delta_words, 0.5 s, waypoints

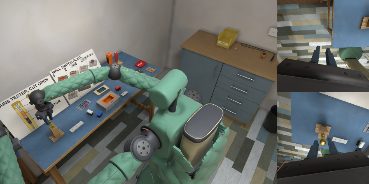R -566 995 790, 0 100 0, 18 0 98, 31. L -670 1004 544, 0 100 0, 81 0 58, 20. Camera 1987, 0 69 73, 100 0 0

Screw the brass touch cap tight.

R right 0 ccw 31 L right 0
